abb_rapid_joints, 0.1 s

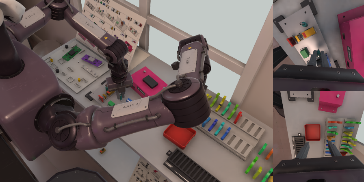R joints 127 44 -136 92 -70 25 -145, 524 -311 203, 0 1 -100, 99 13 0, 60. L joints 95 9 -114 92 -66 3 54, 438 -5 55, 1 0 -100, 87 -50 1, 11. Torso joints 814. Base. Camera -73 -594 1038, 46 44 -77, 69 -73 0
T_ROB_R: MoveAbsJ [127.2,44.1,-136.1,92.5,-70.3,24.9,-145.5], vmax, fine, tool0;
T_ROB_R: g_MoveTo 60.3;
T_ROB_L: MoveAbsJ [95.2,8.6,-114.4,92.4,-66.1,3.5,53.8], vmax, fine, tool0;
T_ROB_L: g_MoveTo 11.5;
Set_torso [814.3];
Set_base [0.0,0.0,0.0];

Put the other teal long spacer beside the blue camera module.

T_ROB_L: MoveAbsJ [93.4,8.1,-115.4,91.1,-64.9,2.2,53.2], vmax, fine, tool0;
T_ROB_L: g_MoveTo 0.2;
Set_base [-0.1,0.2,0.0];
